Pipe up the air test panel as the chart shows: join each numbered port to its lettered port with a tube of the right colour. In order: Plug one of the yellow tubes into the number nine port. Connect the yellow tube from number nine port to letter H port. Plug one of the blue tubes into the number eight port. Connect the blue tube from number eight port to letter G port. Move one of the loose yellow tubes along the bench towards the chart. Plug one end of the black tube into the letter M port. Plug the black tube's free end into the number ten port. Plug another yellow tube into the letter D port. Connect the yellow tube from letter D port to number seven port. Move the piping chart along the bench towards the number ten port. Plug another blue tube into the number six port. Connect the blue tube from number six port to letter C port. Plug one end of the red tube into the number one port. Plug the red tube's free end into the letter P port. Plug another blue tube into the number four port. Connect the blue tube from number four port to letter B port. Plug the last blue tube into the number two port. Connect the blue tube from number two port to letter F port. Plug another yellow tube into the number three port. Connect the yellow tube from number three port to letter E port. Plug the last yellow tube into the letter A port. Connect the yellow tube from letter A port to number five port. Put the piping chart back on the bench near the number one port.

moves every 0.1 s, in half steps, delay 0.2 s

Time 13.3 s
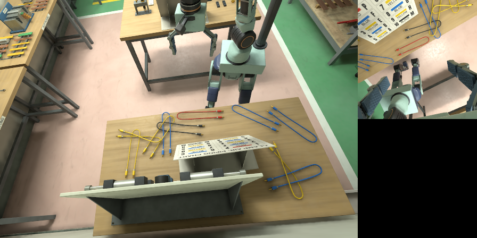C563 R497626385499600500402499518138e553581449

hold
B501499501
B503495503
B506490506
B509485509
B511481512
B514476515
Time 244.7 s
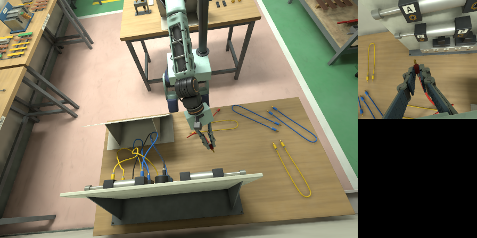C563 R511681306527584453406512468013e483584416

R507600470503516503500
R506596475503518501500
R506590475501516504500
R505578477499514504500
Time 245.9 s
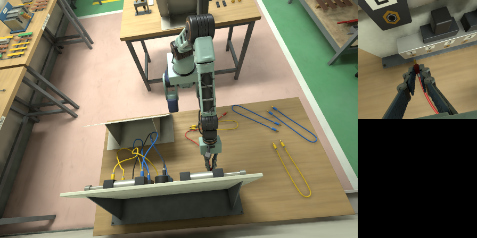C563 R513722289504587450400500491013e504602389

R502498487500508500500
R506500485500506500500
R504500488500504500500
R501500489
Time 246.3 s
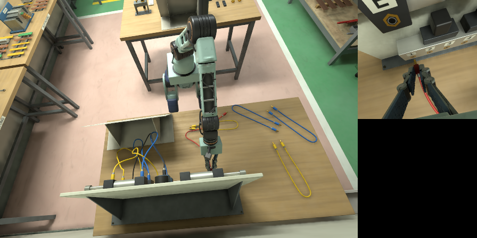C563 R514722288503587450400499494013e506603388

R501498489
R501498485
R501498478
R502496470
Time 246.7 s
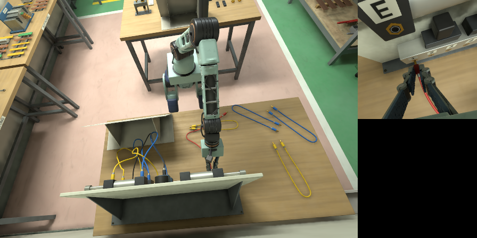C563 R514722286502587450400500496013e507605387

R504494467
R501492466
hold
R499496485
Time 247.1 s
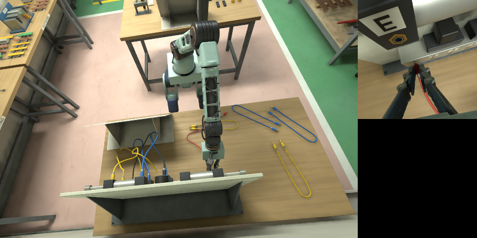C563 R515722283501588452400499496013e508607385

R499500496
R499500503
R499500504
hold
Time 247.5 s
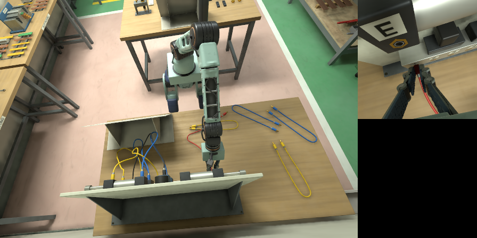C563 R515722282502587451400499495013e508606385

hold
R499500503500500500513
hold
hold
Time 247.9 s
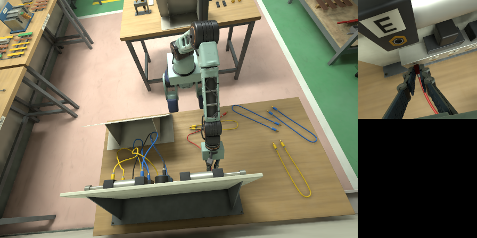C563 R515722283502587450400500495013e508606386

hold
R500494506
R499476522503496501500
R498458537504490501500
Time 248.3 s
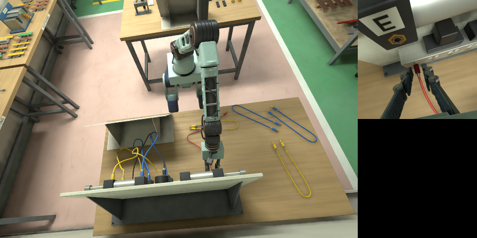C563 R514722283502587450400500495026e507606386

R497450546505482502500
R496454544506472506500
R500468532508466506500
R501478521508464506500
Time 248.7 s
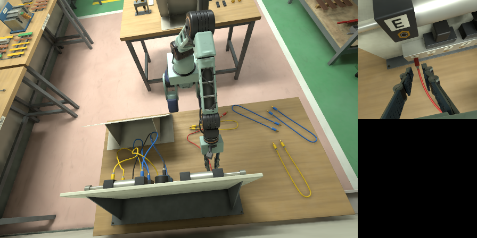C563 R514714290505588452401499488026e503599392

R501484523506462506500
R507484532506460504500
R511480545505462502500
R516478560504462501500
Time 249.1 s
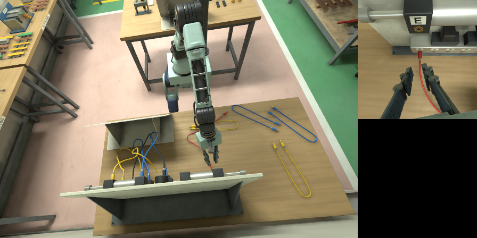C563 R514708296512590458408495462026e494594396

R521476573504464499500
R525474585506464498500
R527476592506462498500
R529482590504462499500
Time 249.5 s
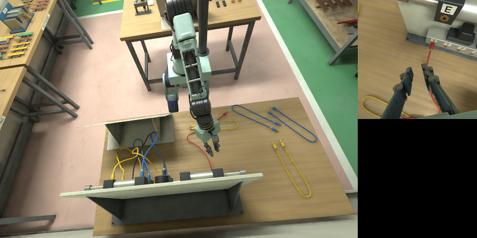C563 R517704308521591466422495438026e486590403

R527490586503462497500
R525498580505462496500
R523508573504462499500
R522516564504462499500
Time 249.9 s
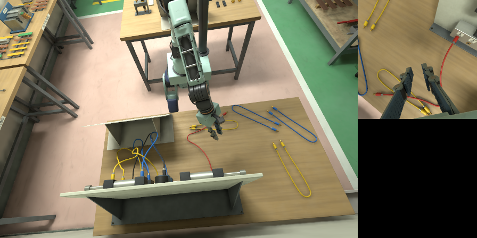C563 R523700328530592475442497418026e482584414

R520524559501462497500
R518528553501462497500
R519530550501462497500
R518528547501462497500e499506484
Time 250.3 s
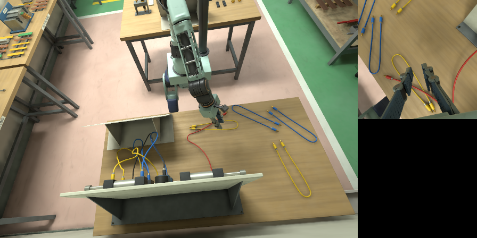C563 R528703342537592486468498405026e481583417

R515526544501464497500e500506483
R515524544501462497500
R516520541501464497500
R516516539501464497500
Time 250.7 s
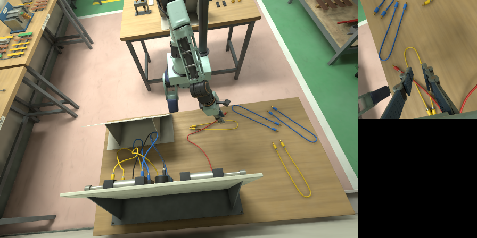C563 R531709353541591497496499400026e480585414

R515514537499462498500
R512514536499462498500
R514516535501462497500
R514520533502462499500
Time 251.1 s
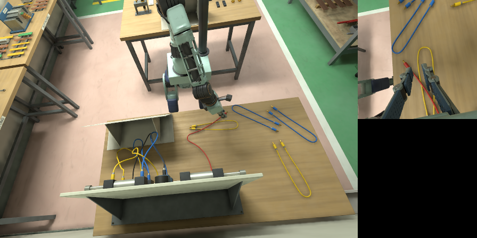C563 R535713361541591509524499403026e479586410

R512532530502464499500
R511542526503468497500
R508546516503478497500
R505540509502486499500
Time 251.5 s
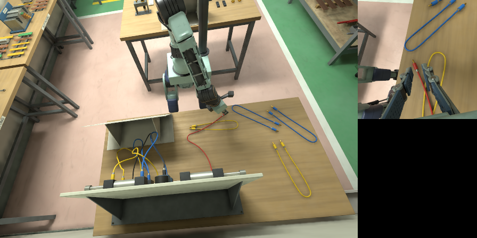C563 R538718369538590521551499414026e479589403

R501522502
hold
R498500501500500500500
hold
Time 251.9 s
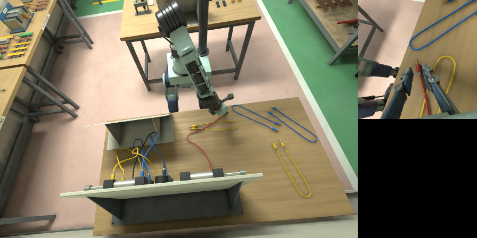C563 R539726371536589527561500421026e479595394

R503504501
R506518504
R507532508502498499500
R506538506
